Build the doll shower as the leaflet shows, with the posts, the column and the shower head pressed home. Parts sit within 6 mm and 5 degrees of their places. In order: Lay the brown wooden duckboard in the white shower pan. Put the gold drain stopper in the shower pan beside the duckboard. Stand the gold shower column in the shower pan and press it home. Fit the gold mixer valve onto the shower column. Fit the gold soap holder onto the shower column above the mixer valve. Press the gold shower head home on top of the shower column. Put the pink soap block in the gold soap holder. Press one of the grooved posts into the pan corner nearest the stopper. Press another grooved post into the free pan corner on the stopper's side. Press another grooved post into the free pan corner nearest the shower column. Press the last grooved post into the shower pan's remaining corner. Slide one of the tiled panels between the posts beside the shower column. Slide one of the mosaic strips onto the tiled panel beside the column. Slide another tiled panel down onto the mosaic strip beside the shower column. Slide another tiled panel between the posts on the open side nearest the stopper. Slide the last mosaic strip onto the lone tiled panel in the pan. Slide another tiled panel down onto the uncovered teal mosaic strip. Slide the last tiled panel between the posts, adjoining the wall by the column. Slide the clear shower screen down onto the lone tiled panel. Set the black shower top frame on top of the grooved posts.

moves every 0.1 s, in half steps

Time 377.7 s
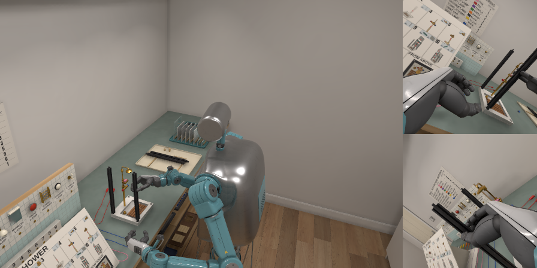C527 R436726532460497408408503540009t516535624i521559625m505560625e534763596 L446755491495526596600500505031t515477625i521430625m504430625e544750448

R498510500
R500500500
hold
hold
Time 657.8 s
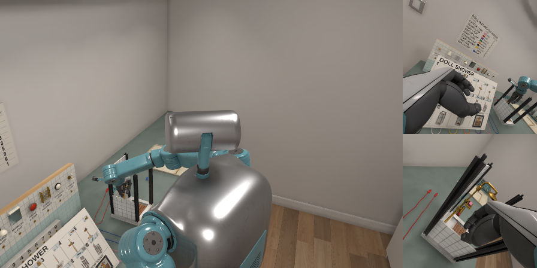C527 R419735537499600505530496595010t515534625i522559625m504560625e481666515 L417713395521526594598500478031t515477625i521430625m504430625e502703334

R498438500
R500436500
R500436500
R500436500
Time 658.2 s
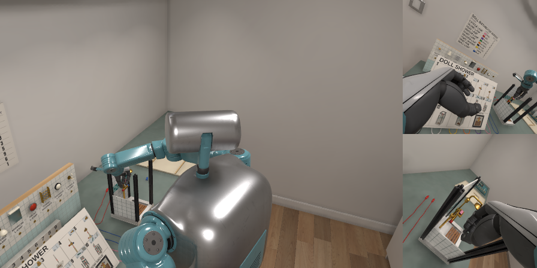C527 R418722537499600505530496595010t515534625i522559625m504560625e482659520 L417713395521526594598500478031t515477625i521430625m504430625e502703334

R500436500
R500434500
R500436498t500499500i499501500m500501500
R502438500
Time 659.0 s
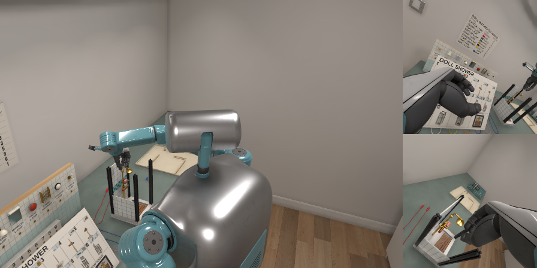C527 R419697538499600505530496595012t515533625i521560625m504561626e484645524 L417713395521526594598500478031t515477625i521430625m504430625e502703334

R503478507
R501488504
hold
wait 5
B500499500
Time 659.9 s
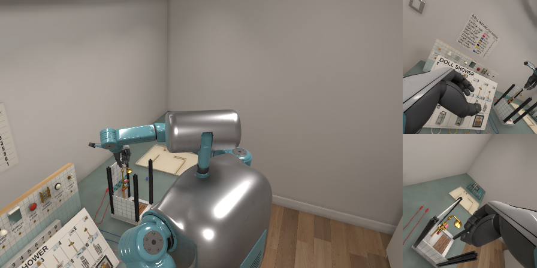C527 R419695539499600505530496595012t515533625i521560625m504561626e484644524 L417713395521526594598500478031t515477625i521430625m504430625e502703334

B501495501
B503489502
B504483503
B505478505
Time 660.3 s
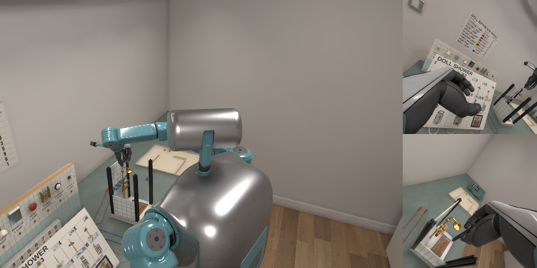C527 R420695542499600505529496596012t515533625i521560625m504561626e485644528 L419713398520526594598500479031t515477625i521430625m504430625e504703339

B507472506
B508467506
B509462507
B510458508
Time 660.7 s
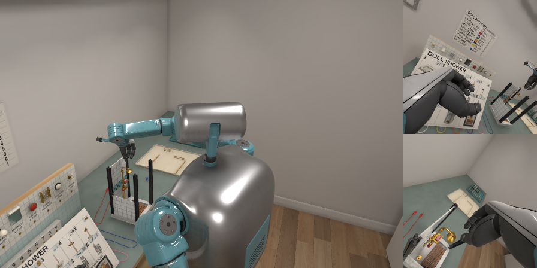C527 R423695554499600505527496596012t515533625i521560625m504561626e489644541 L425713410519526595598500481031t515477625i521430625m504430625e511703352

B512454509
B513450510
B513446511
B514442512
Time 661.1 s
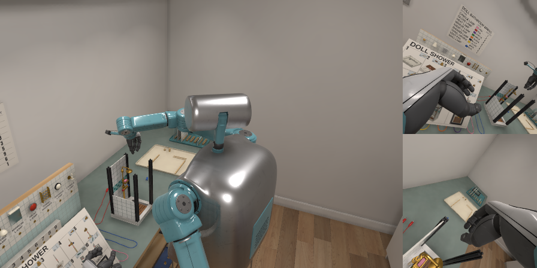C527 R426695570499600505525496597012t515533625i521560625m504561626e493644562 L432713426516526595599500484031t515477625i521430625m504430625e521703374

B515439512
B516437512
B516435513
B517433514
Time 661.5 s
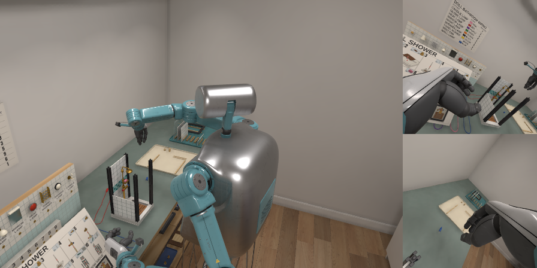C527 R431695594498600505521496598012t515533625i521560625m504561626e497644588 L442713450512526596599500487031t515477625i521430625m504430625e533703401

B517432514
B517431513
B517431513
B518431514
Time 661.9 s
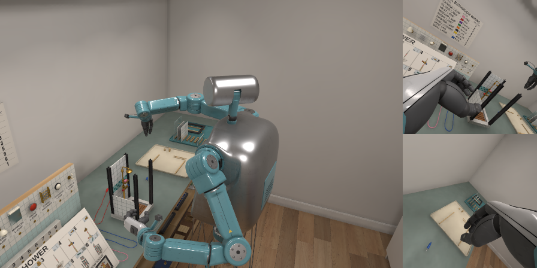C527 R435695623498600505516496599012t515533625i521560625m504561626e501644617 L453713480508526596600500492031t515477625i521430625m504430625e545703432

B517432514
B517433513
B516434513
B516436513
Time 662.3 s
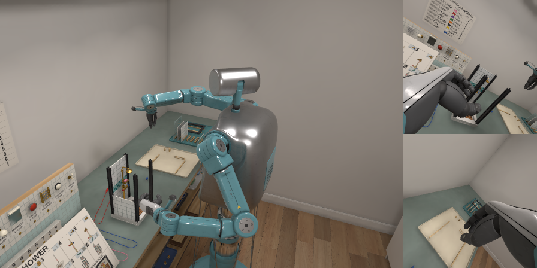C527 R437695649498600504512496599012t515533625i521560625m504561626e504644646 L461713507504526597600500496031t515477625i521430625m504430625e555703463

B515438512
B515441512
B514445511
B513448510
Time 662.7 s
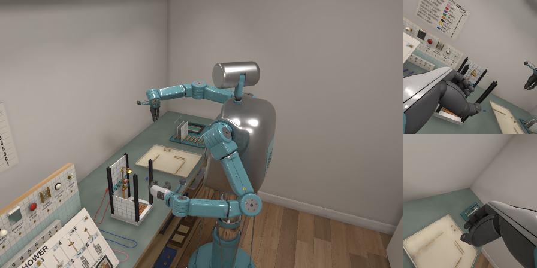C527 R438695669498600504509496600012t515533625i521560625m504561626e505644671 L467713528500526597600500500031t515477625i521430625m504430625e563703490

B512452509
B511456509
B509461508
B508466507
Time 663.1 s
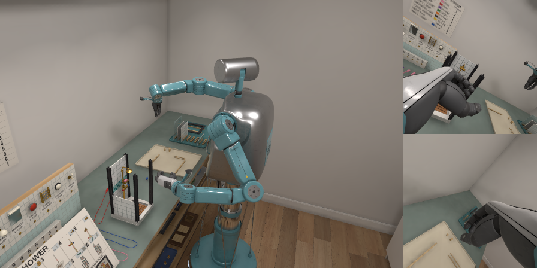C527 R439695689498600504506496600012t515533625i521560625m504561626e505644690 L471713549497526597600500503031t515477625i521430625m504430625e568703510

B507470506
B506475505
B505481504
B503487502
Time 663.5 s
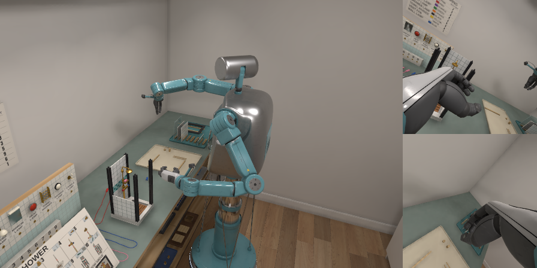C527 R439695699498600504504496600012t515533625i521560625m504561626e505644701 L474713559496526596600500504031t515477625i521430625m504430625e571703522

B502493501
hold
hold
hold
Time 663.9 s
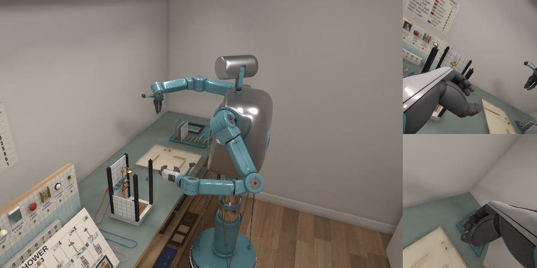C527 R438695700498600504504496600012t515533625i521560625m504561626e505644703 L474713560496526597600500505031t515477625i521430625m504430625e571703524

hold
hold
R506504506500496500500
R515510510500490500500
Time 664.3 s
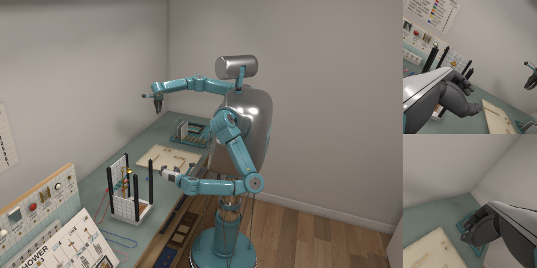C527 R439695700498600504504496600012t515533625i521560625m504561626e506644704 L474713560496526597600500505031t515477625i521430625m504430625e571703524

R530518521500484500500
R542526532500478500500
R553532540500470500500
R560538544500466500500
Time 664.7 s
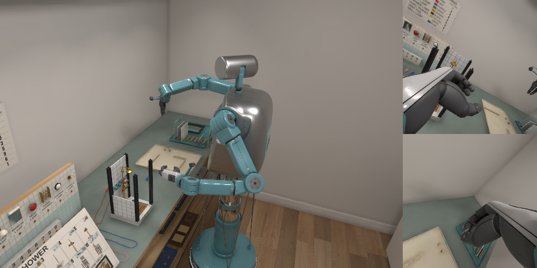C527 R447700706497600504486495599012t515533625i521560625m504561626e514646718 L474713560496526597600500505031t515477625i521430625m504430625e571703524

R565540544503464499500
R566540542503464499500e578504574
R563540543500464500500
R562540545498464499500t500499500i500501500
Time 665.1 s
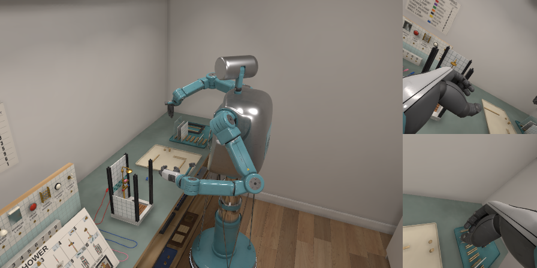C527 R461709716495600505461494592012t515533625i521560625m504561626e530647734 L474713560496526597600500505031t515477625i521430625m504430625e571704524

R564538546501464498500
R564540546501464498500
R564540546500464500500
R564538546500464500500e604504531
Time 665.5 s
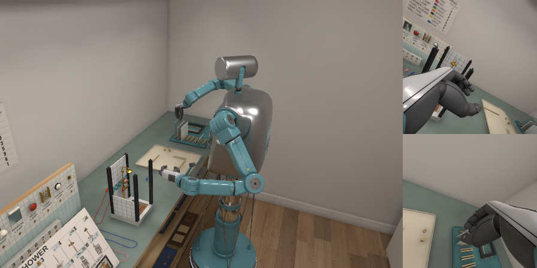C527 R474717725494600504437494578013t515532625i521561625m504561626e551650744 L474713560496526597600500505031t515477625i521430625m504430625e571703524

R564540546500464500500
R562540545502464501500m500501500
R564540546502464501500
R564540546500464500500
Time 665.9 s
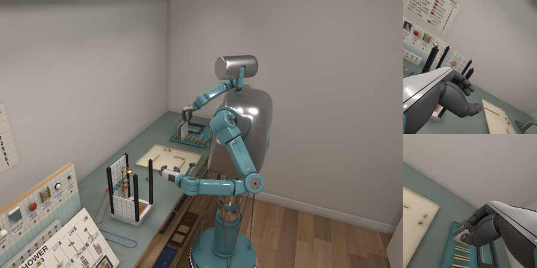C527 R488726735493600503419493558014t515532625i521561625m504561626e573651747 L474713560496526597600500505031t515477625i521430625m504430625e571703524

R562540545500464500500
R559540543500468500500
R551542541500474500500
R544546537500482500500
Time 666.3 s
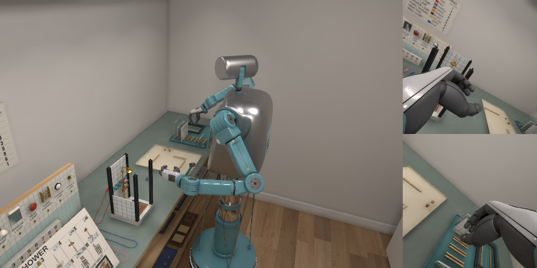C527 R500734744493600502408493537014t515532625i521561625m504562626e588652746 L474713560496526597600500505031t515477625i521430625m504430625e571703524

R534550534500490500500
R528552529500494500500
R524552527
R521552528
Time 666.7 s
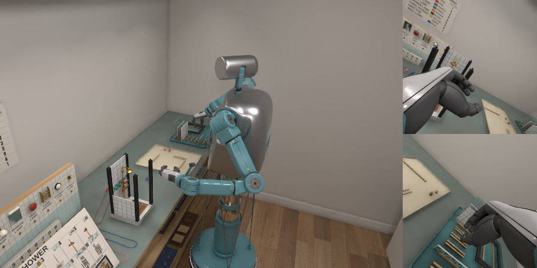C527 R507745751493600502406493532014t515532625i521561625m504562626e589653746 L474713560496526597600500505031t515477625i521430625m504430625e571703524

R521552528
R521552529
R520550527
R517548523
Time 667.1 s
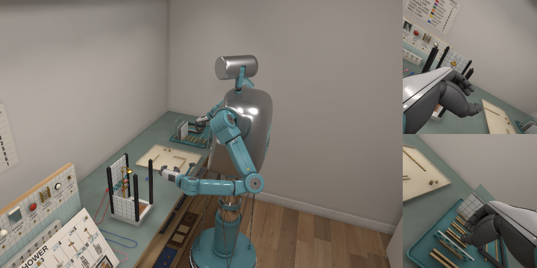C527 R511755756493600502406493532014t515532625i521561625m504562626e586657746 L474713560496526597600500505031t515477625i521430625m504430625e571703524

R513544518
R511538513
R507530508
R503522504
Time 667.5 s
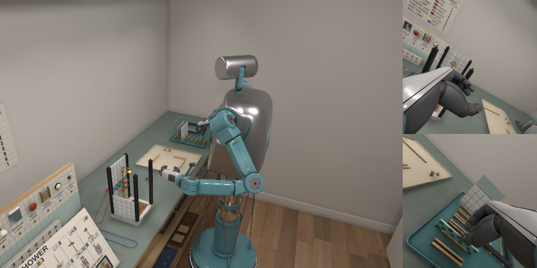C527 R514765760493600502406493532014t515532625i521561625m504562626e584662745 L474713560496526597600500505031t515477625i521430625m504430625e571703524

R500514500
R502508501e493502501
R502506501
hold
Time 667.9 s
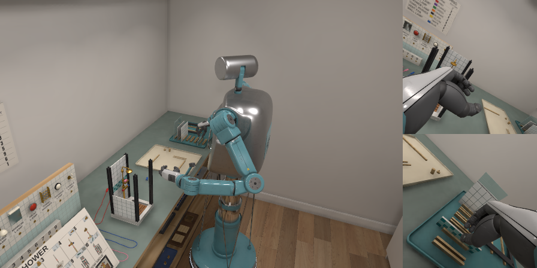C527 R514767760493600502406492532014t515532625i521561625m504562626e583664745 L474713560496526597600500505031t515477625i521430625m504430625e571703524

hold
hold
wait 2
R501506498
R501510498
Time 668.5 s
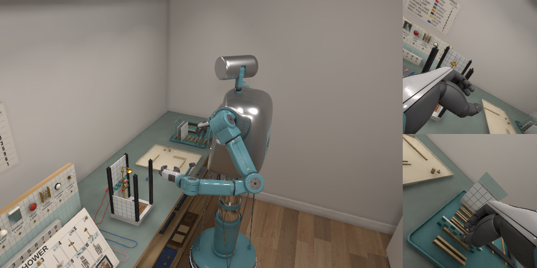C527 R514768760493600502406493532014t515532625i521561625m504562626e583664745 L474713560496526597600500505031t515477625i521430625m504430625e571703524

R501512498
R498510499
R500512500
R500510500
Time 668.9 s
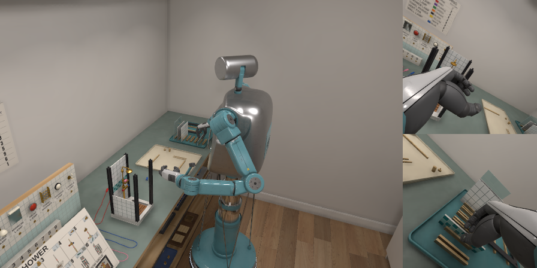C527 R514770760493600502406493532014t515532625i521561625m504562626e582666745 L474713560496526597600500505031t515477625i521430625m504430625e571703524

R502512501
R500512500
R500512500
R500508500
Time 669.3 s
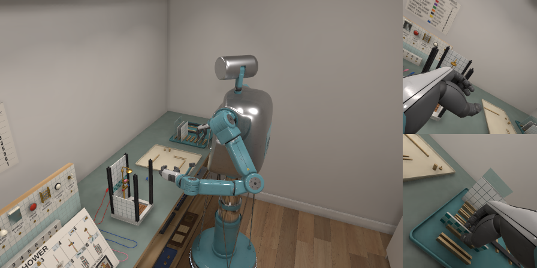C527 R514773760493600502406493532014t515532625i521561625m504562626e582668744 L474713560496526597600500505031t515477625i521430625m504430625e571703524

hold
R500502500
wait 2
Rt501505500i500497500m500496500
Rt501507500i500495500m500494500
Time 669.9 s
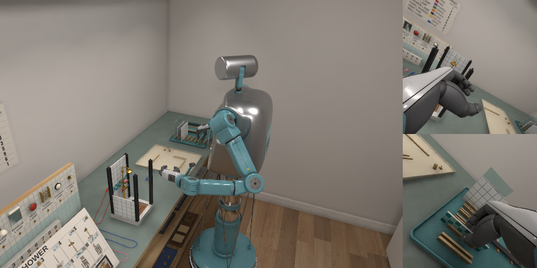C527 R514773760493600502406493532013t515533625i521561625m504561626e582669744 L474713560496526597600500505031t515477625i521430625m504430625e571703524

Ri500495500
Rt500507500i500494500m500494500
Ri500494500m500494500
Rt500502499i500494499m500499499
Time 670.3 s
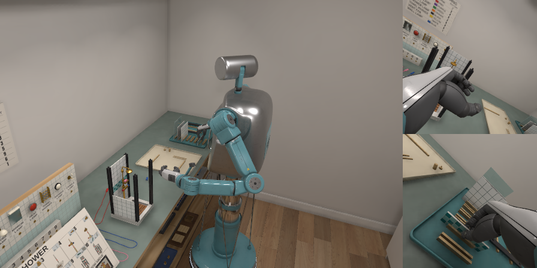C527 R514773760493600502406493532001t515539626i521555626m504555626e582669744 L474713560496526597600500505031t515477625i521430625m504430625e571703524

Rt500507497i500497498m500498498
Rt501512496i500496498m501498498
Rt501516494i500494497m501496498
hold
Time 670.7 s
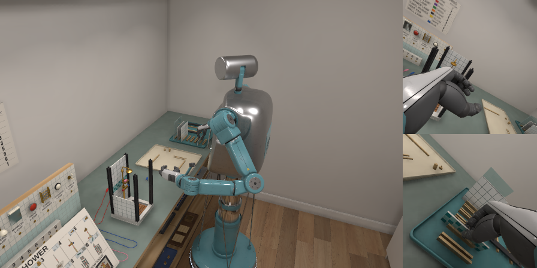C527 R514773760493600502406493532000t515540625i521555626m504555625e582669744 L474713560496526597600500505031t515477625i521430625m504430625e571703524

Rt501513495i499492497m500495498
hold
hold
R500498500
R500494500
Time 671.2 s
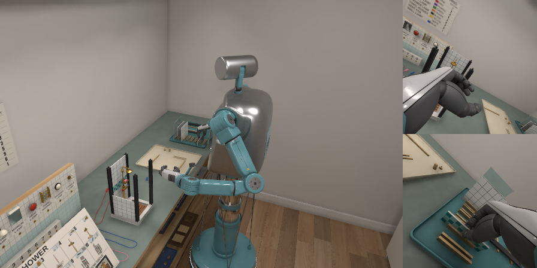C527 R514773760493600502406493532000t515541624i521555625m504555626e582669744 L474713560496526597600500505031t515477625i521430625m504430625e571703524

R500490500
R500484500
R499476497
R497468494
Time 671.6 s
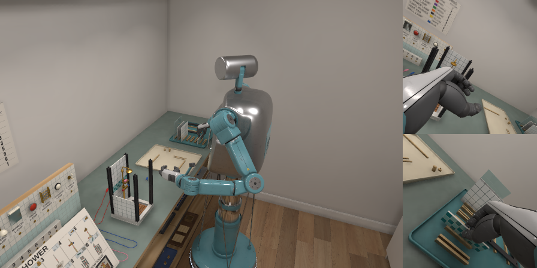C527 R514770759493600502406493532000t515541624i521555625m504555626e583666745 L474713560496526597600500505031t515477625i521430625m504430625e571703524

R495460488
R495452484
R494444478
R491440475500500500500
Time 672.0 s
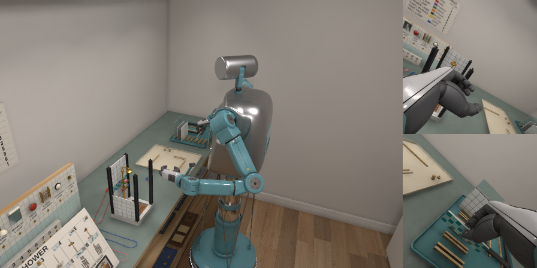C527 R513760756493600502406492532000t515541624i521555625m504555626e586658746 L474713560496526597600500505031t515477625i521430625m504430625e571703524

R491438475
R491440475
R490440472
R489440469
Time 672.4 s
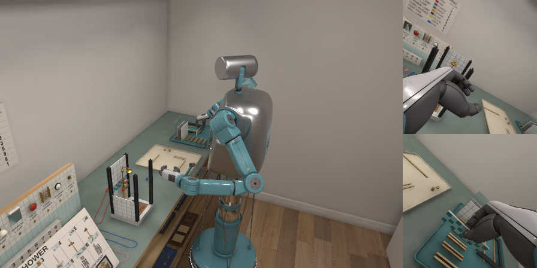C527 R511746750493600502406492533000t515541624i521555625m504555626e592653745 L474713560496526597600500505031t515477625i521430625m504430625e571703524

R483442468500504500500
R476444469500510500500
R463450467500516500500
R454456464500522500500
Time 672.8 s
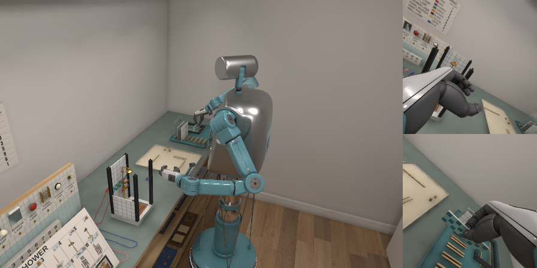C527 R506735744493600503408492539000t515541624i521555625m504555626e593651745 L474713560496526597600500505031t515477625i521430625m504430625e571703524

R446458462500528500500
R441462461500530500500e427500513
R440464460500532500500
R439462462500532500500
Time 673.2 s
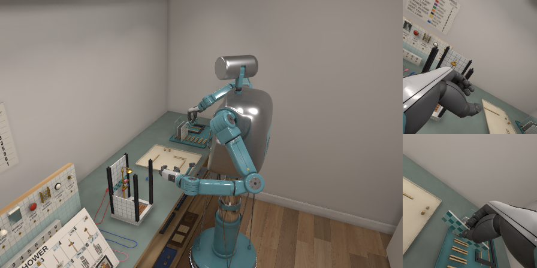C527 R494726735494600504419492558000t515541624i521555625m504555626e579652747 L474713560496526597600500505031t515477625i521430625m504430625e571703524

R441462461500532500500
R441462461500532500500
R440464460501532498500
R439464462501532498500
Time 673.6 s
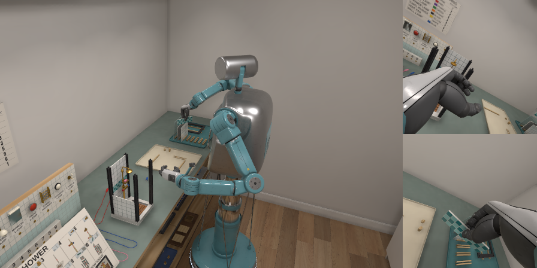C527 R483719728494600505433493574000t515541624i521555625m504555626e558651746 L474713560496526597600500505031t515477625i521430625m504430625e571703524

R440462460502532501500
R440462460502532501500
R440462460500532500500
R440462460500532500500e411486450
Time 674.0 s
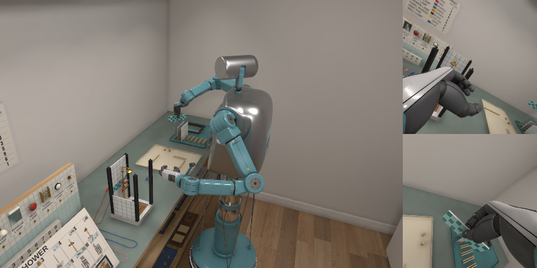C527 R468710719496600507455492589000t515541624i521555625m504555626e538650738 L474713560496526597600500505031t515477625i521430625m504430625e571703524

R440462460500532500500
R437462461500532500500
R440464460500530500500
R440464459502530501500e426476423
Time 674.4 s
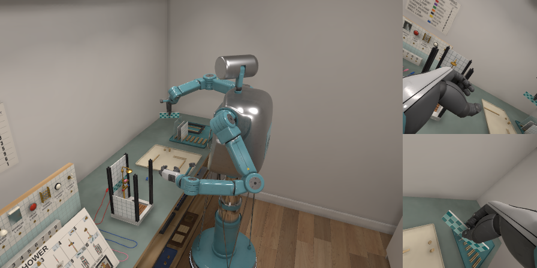C527 R455702710498600507477493597000t515541624i521555625m504555626e521648725 L474713560496526597600500505031t515477625i521430625m504430625e571703524

R440462459503532499500e432460415
R441460461502532501500e436458408
R447466467502528501500
R455472473500524500500
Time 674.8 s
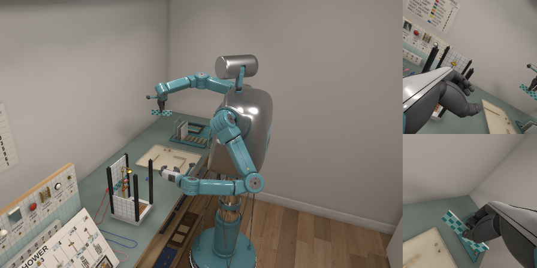C527 R443695702500600508499492600000t515541624i521555625m504555625e507641707 L474713560496526597600500505031t515477625i521430625m504430625e571703524

R467480482499516502500
R479486489501510503500
R491494495t501511496i500491496
R496498498
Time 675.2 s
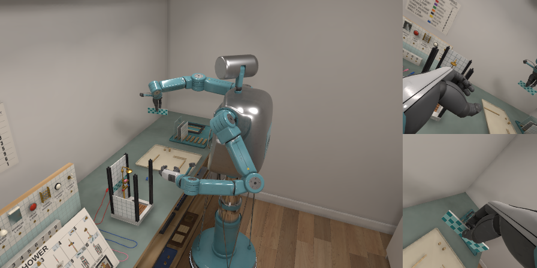C527 R438691699501600508508492599000t515541624i521555625m504555625e503641697 L474713560496526597600500505031t515477625i521430625m504430625e571703524

R500500500500500500500
R500500500
hold
hold
B499503499
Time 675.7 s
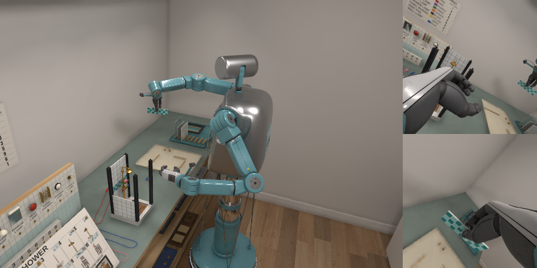C527 R438691699501600508508492599000t515541624i522554625m504554625e503641697 L474713560496526597600500505031t515477625i521430625m504430625e571703524

B498508498
B497514498
B496520497
B494525495
